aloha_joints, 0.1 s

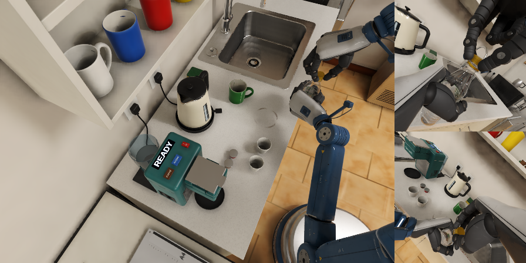R joints 112 21 -111 112 -100 41 -141, 618 125 269, 2 -3 -100, 50 86 -1, 18, tips 21 43 176, 33 77 177, 8 86 177, -15 61 80, -31 60 72. L joints -6 15 -23 128 -20 -47 107, 667 85 132, 67 -67 -33, -71 -71 -1, 0, tips 21 -48 174, 32 -75 178, 6 -65 174, -17 -71 171, -38 -91 155. Torso joints 505. Camera 166 699 979, 47 -10 -88, -30 -95 -5
[-0.110, 0.255, -0.393, 2.237, -0.346, -0.818, 1.870, 0.00, 0.021, -0.048, 0.174, 0.032, -0.075, 0.178, 0.006, -0.065, 0.174, -0.017, -0.071, 0.171, -0.038, -0.091, 0.155, 1.956, 0.374, -1.937, 1.961, -1.739, 0.710, -2.468, 0.13, 0.021, 0.043, 0.176, 0.033, 0.077, 0.177, 0.008, 0.086, 0.177, -0.015, 0.061, 0.080, -0.031, 0.060, 0.072, 0.505]

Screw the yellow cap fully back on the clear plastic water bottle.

[-0.108, 0.256, -0.394, 2.238, -0.345, -0.823, 1.868, 0.00, 0.025, -0.075, 0.165, 0.029, -0.057, 0.171, 0.006, -0.065, 0.174, -0.017, -0.071, 0.171, -0.039, -0.087, 0.154, 1.913, 0.355, -1.876, 2.006, -1.956, 0.909, -2.067, 0.02, 0.021, 0.072, 0.166, 0.031, 0.069, 0.174, 0.007, 0.064, 0.165, -0.015, 0.061, 0.079, -0.030, 0.059, 0.073, 0.505]
